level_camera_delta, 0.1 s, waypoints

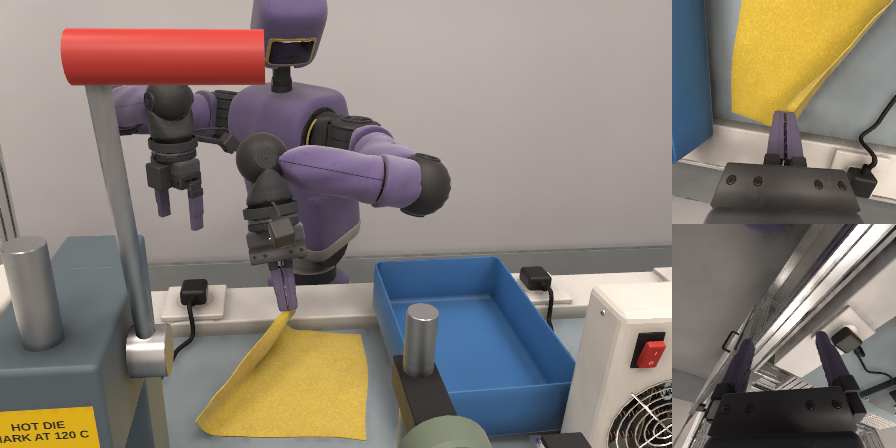R -232 358 844, 0 100 0, 78 0 -62, 68. L -54 388 649, 18 94 -29, -98 15 -11, 1. Camera 468, 1 40 92, 100 -2 0

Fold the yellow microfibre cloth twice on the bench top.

R500500500500500500500 L503502501500500499499
